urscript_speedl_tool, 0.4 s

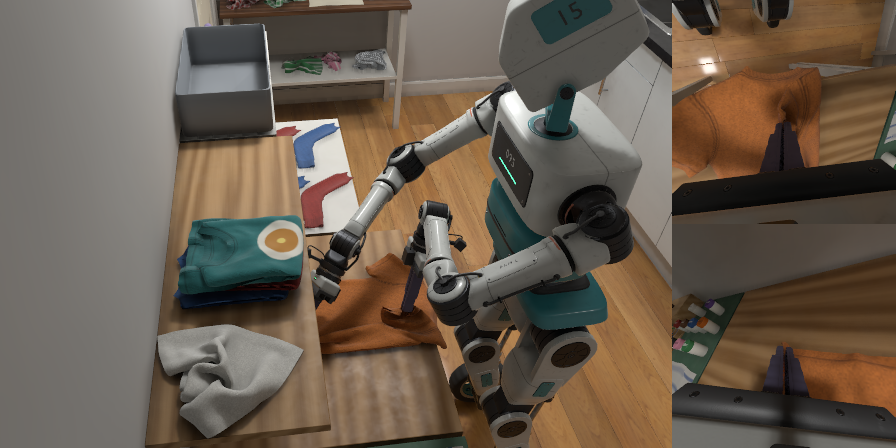R -103 1210 961, -49 64 -60, -26 55 80, 4. L 184 1195 1049, -20 94 -28, 15 -25 -96, 3. Base. Camera 2006, 0 66 75, 100 0 0

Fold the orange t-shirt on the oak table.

speedl(in_tool([-0.007, 0.010, 0.008, 0.03, 0.01, 0.07]), a=5) # right
rq_move(243) # right
speedl(in_tool([0.006, -0.016, 0.032, -0.03, 0.00, 0.00]), a=5) # left
rq_move(254) # left
set_base([0.000, 0.000, 0.000])
